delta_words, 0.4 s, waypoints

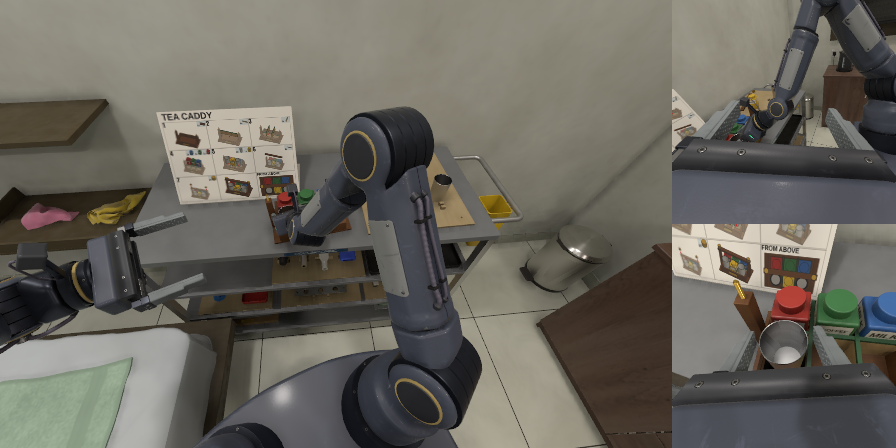R -144 600 536, -36 56 75, 90 0 43, 73. L -242 362 246, 87 7 49, 47 20 -86, 110. Base. Camera 691, 0 77 63, 100 0 0

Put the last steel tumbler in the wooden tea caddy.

R right 32 up 38 near 22 cw 2 L right 0 tipaway 0
